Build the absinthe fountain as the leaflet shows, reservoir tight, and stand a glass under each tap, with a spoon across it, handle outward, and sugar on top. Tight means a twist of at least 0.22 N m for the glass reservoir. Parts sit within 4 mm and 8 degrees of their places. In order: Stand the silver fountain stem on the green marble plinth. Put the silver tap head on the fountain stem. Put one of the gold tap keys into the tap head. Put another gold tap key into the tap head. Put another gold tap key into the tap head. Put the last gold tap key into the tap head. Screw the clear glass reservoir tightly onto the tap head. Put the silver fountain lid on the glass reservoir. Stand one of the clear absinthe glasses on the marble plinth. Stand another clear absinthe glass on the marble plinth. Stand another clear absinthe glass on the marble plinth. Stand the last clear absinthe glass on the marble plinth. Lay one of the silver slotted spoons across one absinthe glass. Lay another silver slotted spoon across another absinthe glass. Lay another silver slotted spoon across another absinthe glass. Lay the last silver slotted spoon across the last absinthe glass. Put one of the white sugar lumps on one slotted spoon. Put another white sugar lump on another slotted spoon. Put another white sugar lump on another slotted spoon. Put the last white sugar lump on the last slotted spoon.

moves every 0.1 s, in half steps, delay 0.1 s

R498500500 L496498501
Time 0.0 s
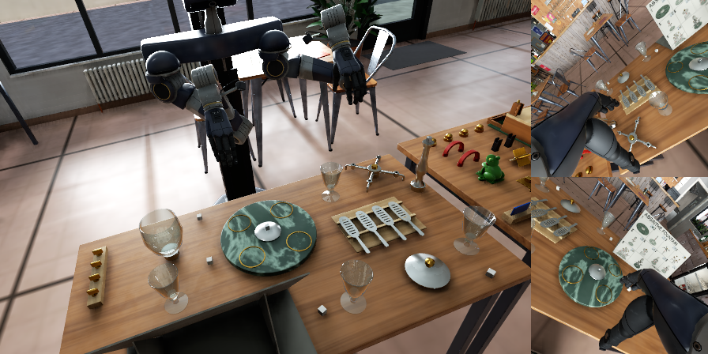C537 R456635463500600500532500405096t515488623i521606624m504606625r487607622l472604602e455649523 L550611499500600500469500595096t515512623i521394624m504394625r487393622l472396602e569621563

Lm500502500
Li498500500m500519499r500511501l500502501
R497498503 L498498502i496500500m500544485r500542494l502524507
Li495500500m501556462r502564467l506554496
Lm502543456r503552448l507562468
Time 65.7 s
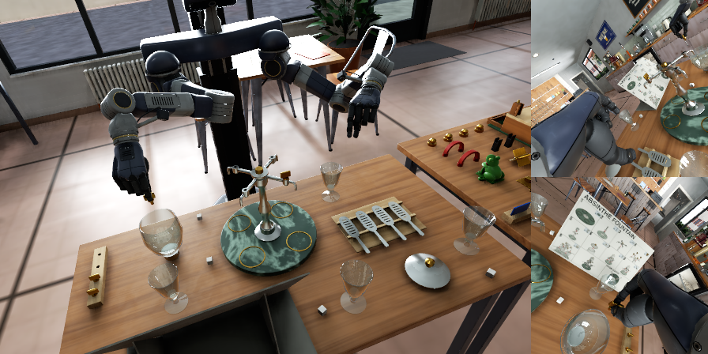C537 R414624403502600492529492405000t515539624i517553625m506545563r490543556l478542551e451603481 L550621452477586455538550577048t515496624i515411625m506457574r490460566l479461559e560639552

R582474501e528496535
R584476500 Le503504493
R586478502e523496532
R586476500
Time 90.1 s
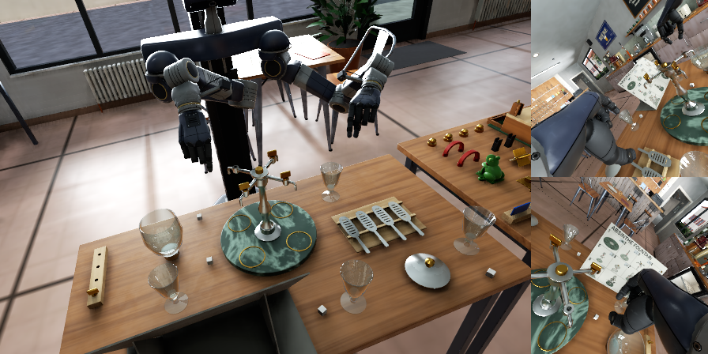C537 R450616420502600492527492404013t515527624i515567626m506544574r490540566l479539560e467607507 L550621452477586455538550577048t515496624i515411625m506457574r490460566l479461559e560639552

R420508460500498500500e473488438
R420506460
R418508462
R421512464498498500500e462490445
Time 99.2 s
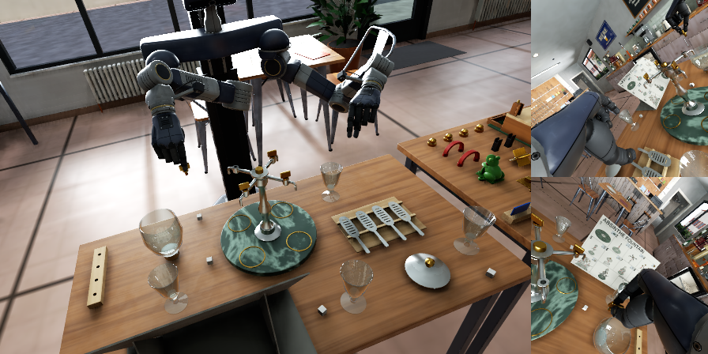C537 R436615420502600491529491405000t515538624i517552626m506545563r489543556l478542551e464604499 L550621452477586455538550577048t515496624i515411625m506457574r490460566l479461559e560639552

R571482546e523506559
R568486541
R564492531
R558508522t506522490
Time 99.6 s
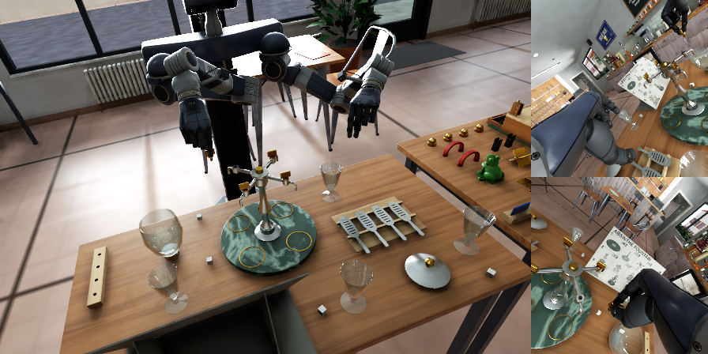C537 R452612429502600491529491405000t515538624i517552626m506545563r489543556l478542551e469606512 L550621452477586455538550577048t515496624i515411625m506457574r490460566l479461559e561640551

R552518513
R542524507e503518526
R529526504
R517522504
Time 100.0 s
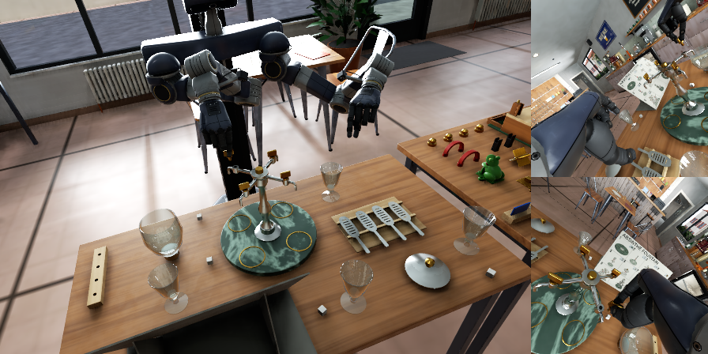C537 R462615432502600492529491405000t516538624i517552626m506545563r489543556l478542551e470610519 L550621452477586455538550577048t515496624i515411625m506457574r490460566l479461559e561640551

R507516503
R500510502
hold
Rt504521491
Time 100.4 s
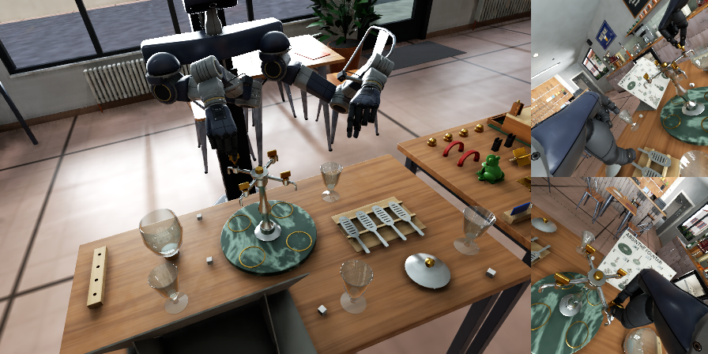C537 R465619432502600492529491405000t517538624i517553626m506545563r489543556l478542551e470613521 L550621452477586455538550577048t515496624i515411625m506457574r490460566l479461559e561640551

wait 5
R496498501
hold
R496500501
hold
hold
R496500501498500498500
R496500501495500497500
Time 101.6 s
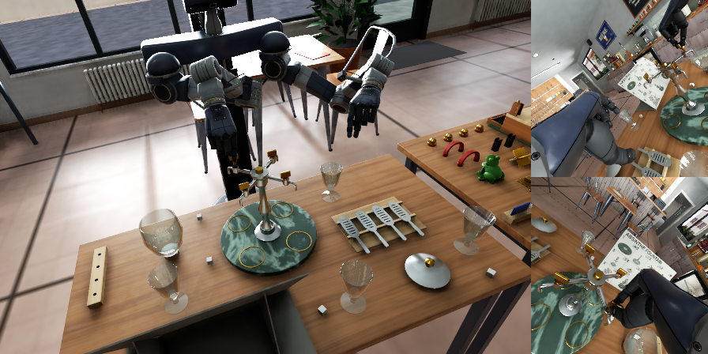C537 R464620432502600492529491405000t517538624i517552626m506545563r489543556l478542551e470613521 L550621452477586455538550577048t515496624i515411625m506457574r490460566l479461559e561640551

R498500500493500497500
R498500500493500497500
R498500500493500497500
R498502498495500497500t503521492i504476489
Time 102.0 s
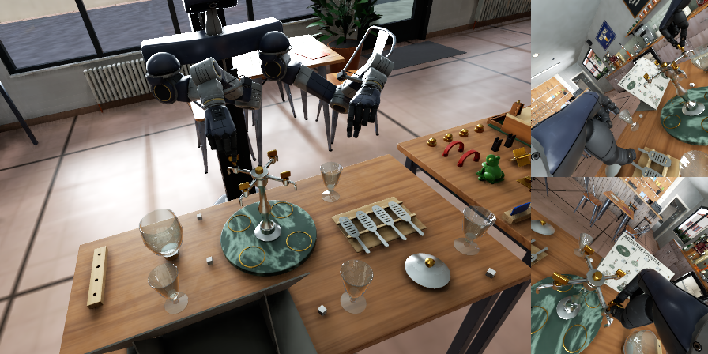C537 R464620432504599487529487405000t517538624i517552626m506545563r489543556l478542551e470615523 L550621452477586455538550577048t515496624i515411625m506457574r490460566l479461559e561640551

hold
hold
hold
R498498502
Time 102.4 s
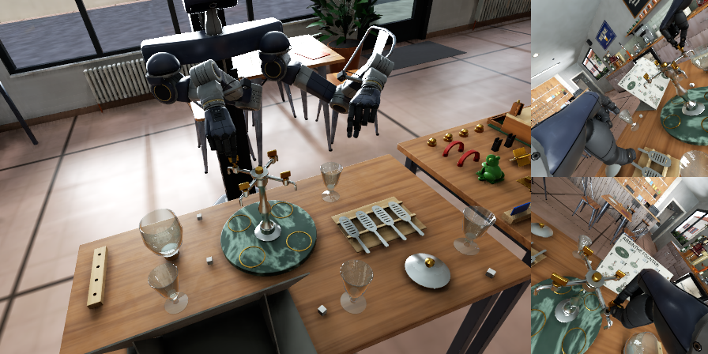C537 R464620431505599485529484405000t516537624i517552626m506545563r489543556l478542551e470616523 L550621452477586455538550577048t515496624i515411625m506457574r490460566l479461559e561640551

R499498504
R499500504
R497502503
R496504501
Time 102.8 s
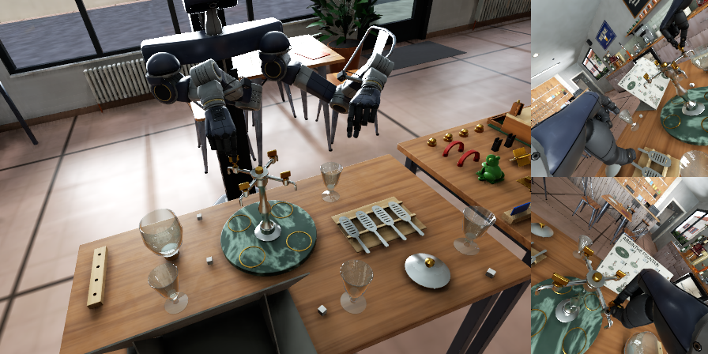C537 R465620431505599485529484405000t516537624i517552626m506545563r489543556l478542551e470617523 L550621452477586455538550577048t515496624i515411625m506457574r490460566l479461559e561640551

R498504500
R498506500
R496506501
R496508501
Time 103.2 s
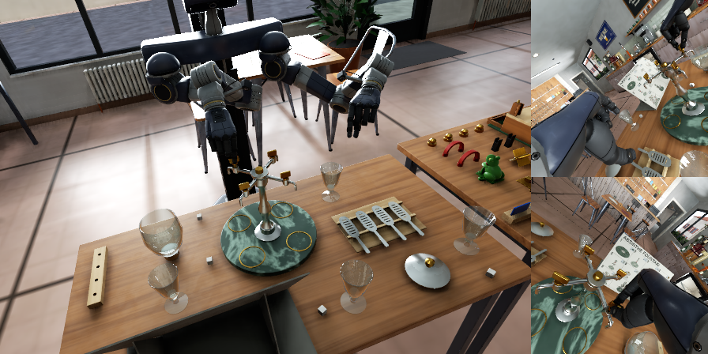C537 R465621431505599485528485405000t516537624i517552626m506545563r489543556l478542551e470617524 L550621452477586455538550577048t515496624i515411625m506457574r490460566l479461559e561640551

R498508502
R498508502
R498508500
R498508500
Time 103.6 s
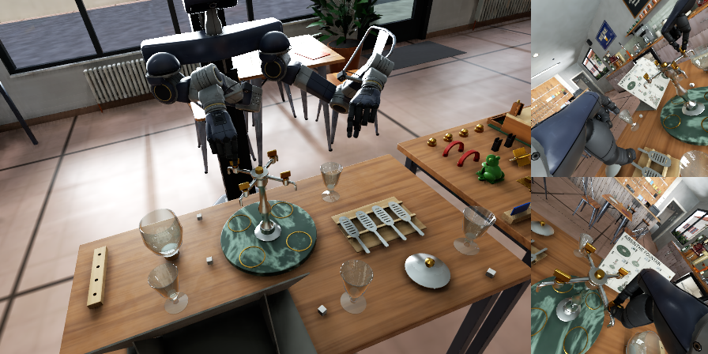C537 R465623431505599485529485405000t516537624i517552626m506545563r489543556l478542551e470619524 L550621452477586455538550577048t515496624i515411625m506457574r490460566l479461559e561640551

hold
hold
R498502500
hold
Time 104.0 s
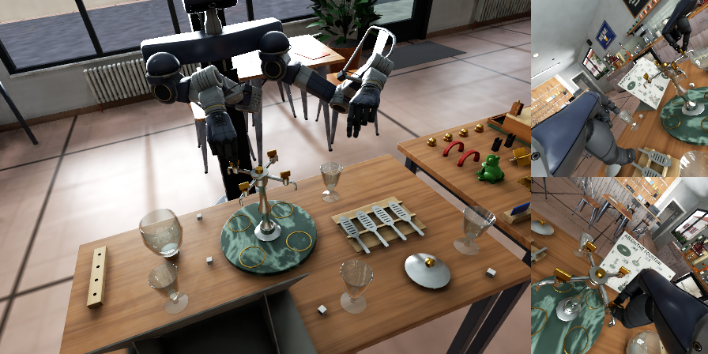C537 R465624431505599485528484405000t516537624i516552626m506545563r489543556l478542551e470620524 L550621453477586455538550577048t515496624i515411625m506457574r490460566l479461559e561640551

hold
R498500500t501511496i502488495
R498498500t499500500i500499500
Rt500498500i500501500
Rt501497500i500502500
Rt501497500i500503500
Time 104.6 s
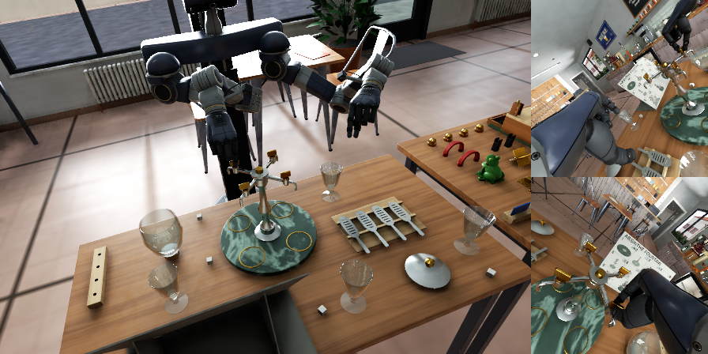C537 R465624431505599485529484405000t515536624i516554626m506545563r489543556l478542551e470619524 L550621452477586455538550577048t515496624i515411625m506457574r490460566l479461559e561640551

R497500503t500493500i498512500m500499503r500499502l500499501
Rt499489500i498517498m500499507r501497503l501497503
Ri498516498m500498507r500498506l500499504
Rt500497500i500507499m500498505r500499504l500499503
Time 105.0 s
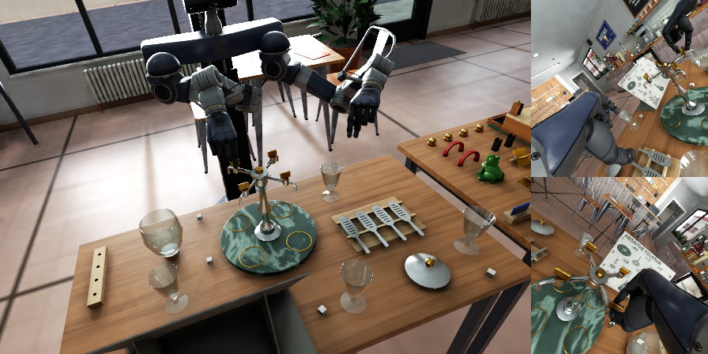C537 R465624431505599485529485405009t515529624i515560626m506544566r490541557l478541552e470620524 L550621452477586455538550577048t515496624i515411625m506457574r490460566l479461559e561640551

R498496500t500502500i500500501m500499504r500500503l500501504
R498490500r500500502l501499504
R498482500r500500502l501499504
R496468501t500501500m500501502r500500502
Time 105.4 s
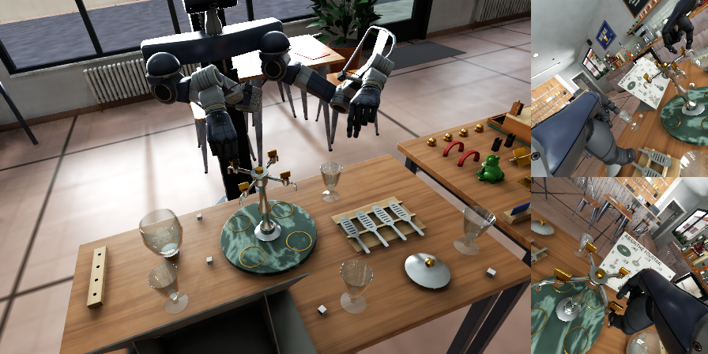C537 R465623431505599485529485405014t515526624i515568626m506542572r490540562l478540557e470619524 L550621452477586455538550577048t515496624i515411625m506457574r490460566l479461559e561640551

R492458500500498500500t500501500r500500502e503466487
R485458497500492500500r500500502
R476466495502488502500r500500502
R463482489505482503500
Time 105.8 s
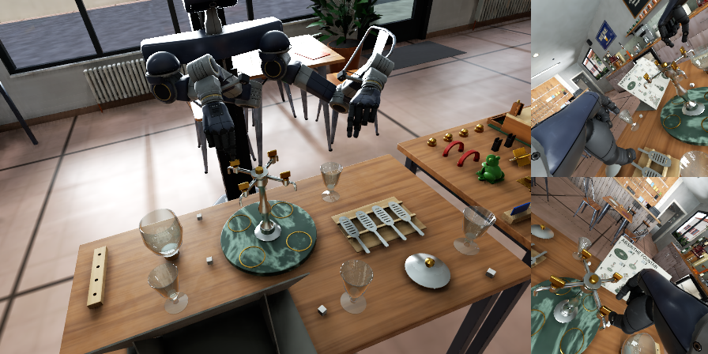C537 R464617431505599485530485406013t515527624i515567626m506543574r490540564l479539559e470613521 L550621452477586455538550577048t515496624i515411625m506457574r490460566l479461559e561639551

R453492483505476503500
R449500482507472505500
R447504481507472505500e481464441
R445506481507470505500 Le502500498
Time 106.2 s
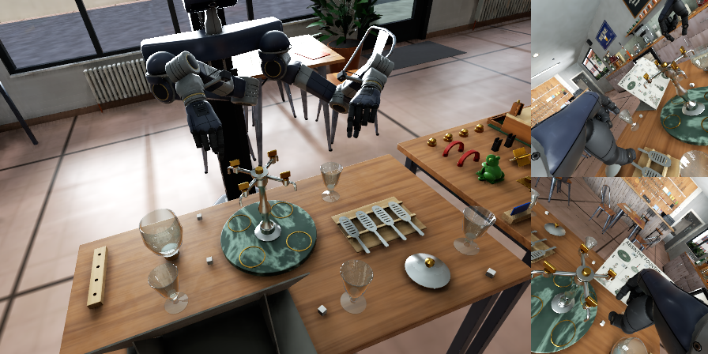C537 R455614428504599490547490412013t515527624i515567626m506543574r490540566l479539559e468606510 L550621452477586455538550577048t515496624i515411625m506457574r490460566l479461559e560640552

R445506481507470505500e472470434
R444510479507470505500
R445506481507470503500e465462442
R444514485505470503500e465458452
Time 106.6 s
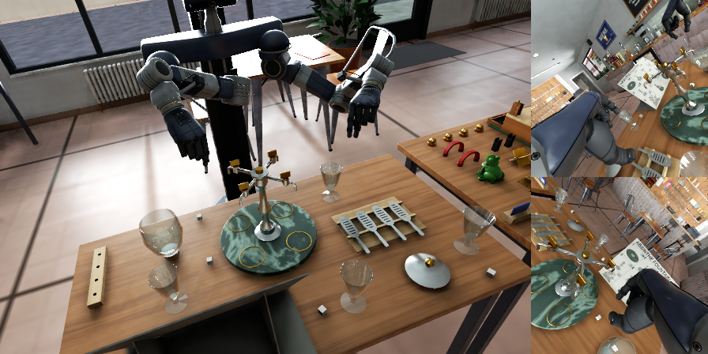C537 R445615424502600496563495423013t515527624i515567626m506543574r490540566l479539559e462599497 L550621452477586455538550577048t515496624i515411625m506457574r490460566l479461559e560639552

R448516485502470502500e465460458
R452522484502470502500e463466459
R456528485502470502500e463472461
R458530486500470500500e461476463
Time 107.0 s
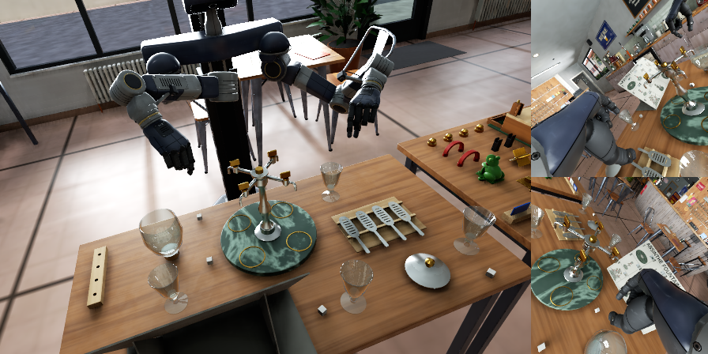C537 R432619420501600500581499441013t515527624i515567626m506543574r490540566l479539559e454590487 L550621452477586455538550577048t515496624i515411625m506457574r490460566l479461559e561640551

R459530488500470500500e460480464
R459532488500470500500e458484464
R459534488500470500500e456488464
R458534486500470500500e453492463
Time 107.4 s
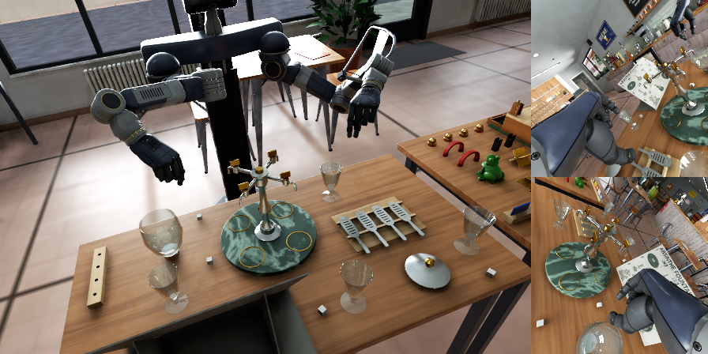C537 R423626417500600501592500462013t515527624i515567626m506543574r490540566l479539559e446586479 L550621452477586455538550577048t515496624i515411625m506457574r490460566l479461559e561640551

R458532486498470500500e449492464
R456532487498468500500e448494466
R459530488500470500500e446498467
R461528490500472500500e446502469
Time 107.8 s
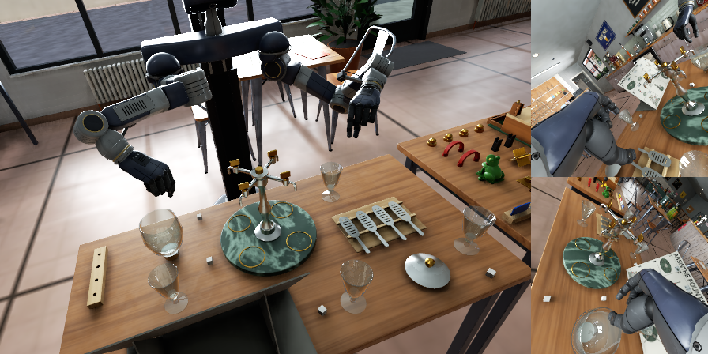C537 R415634413500600500599500484013t515527624i515567626m506543574r490540566l479539559e435584471 L550621452477586455538550577048t515496624i515411625m506457574r490460566l479461559e561640551

R463528491500474500500
R472520494500480500500e463512479
R481514498500488500500
R492506500500494500500
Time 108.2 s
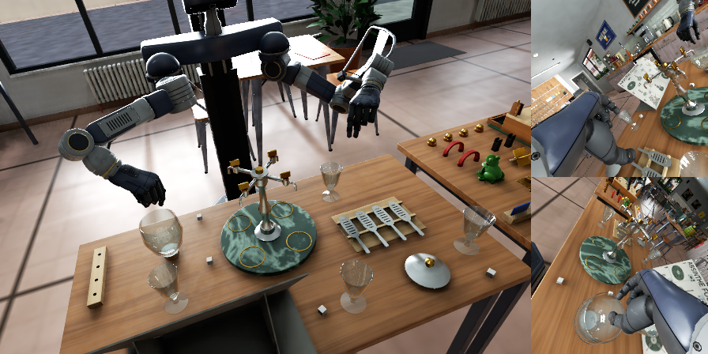C537 R407640411500600501600500503013t515527624i515567626m506543574r490540566l479539559e425585466 L550621452477586455538550577048t515496624i515411625m506457574r490460566l479461559e561640551

hold
R498498502
R498498502
hold
Rt500493502i499510501m500501505r500500501
Rt498472501i499529498m498513524r499502515l501499507
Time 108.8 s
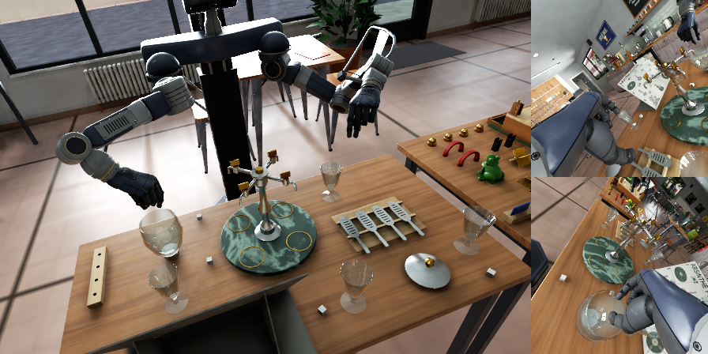C537 R406640411500600501600500506013t515527624i515567626m506543574r490540566l479539559e424586465 L550621452477586455538550577048t515496624i515411625m506457574r490460566l479461559e561640551

Rt499454494i502550489m497546540r497525542l499505528
Rt500451485i504547484m495577530r494565545l494539545
Rt499462482i507534484m500574510r498587522l489578524
Rt500478485i505517489r500568498l491576500
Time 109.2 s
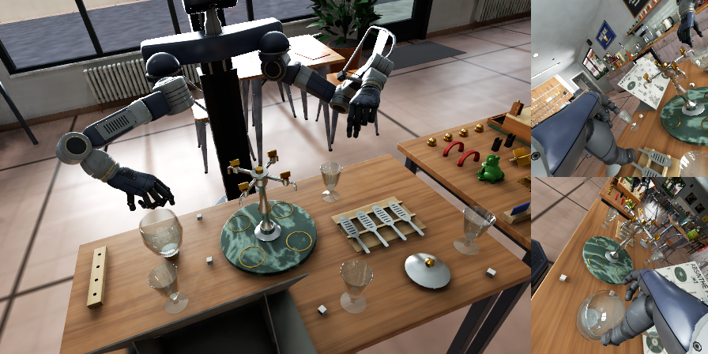C537 R406640411500600501600500506096t514485621i516612618m503583615r487561607l478544589e424586465 L550621452477586455538550577048t515496624i515411625m506457574r490460566l479461559e561640551

Rt501491492m502518493l499551479
Rt502497496i501503498r501510494l501517487
R498500502t501503503i500497503m500497504r500497503l503499501
R498506502t500510508i500491508m500494506r500497504l502497503
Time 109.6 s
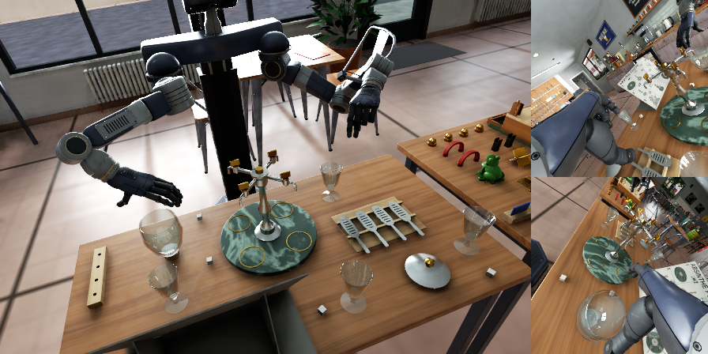C537 R406640411500600501600500506096t515464607i521629607m504630608r487629605l469622587e424586465 L550621452477586455538550577048t515496624i515411625m506457574r490460566l479461559e561640551

R498514500t500506506i500499500m500500499r500495505l501499502e498502498
R498526500t500506504i500497502m500498500r500495504l501499501
R498538502t500501501i500496503m500495504r500495504l501498503
R500546502i500497503m500496504
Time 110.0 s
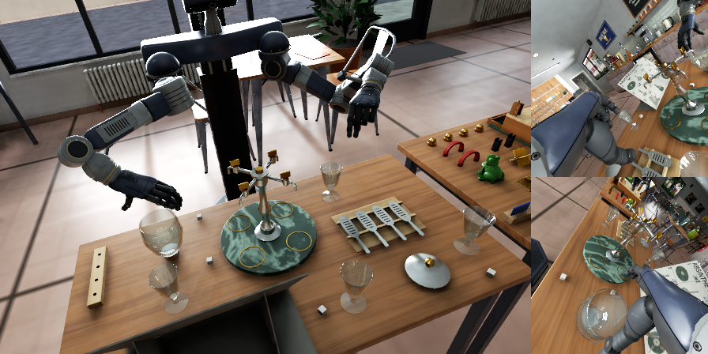C537 R406643411500600501600500506096t515471613i521625610m504627610r487624610l471620590e424586465 L550621452477586455538550577048t515496624i515411625m506457574r490460566l479461559e561640551

R500546502t500501501i500496504m500496504
R500546500i500499501m500499500
R500542500t500508504i500495503m500497501
R500532502t500500499i500498501m500499501e497512497
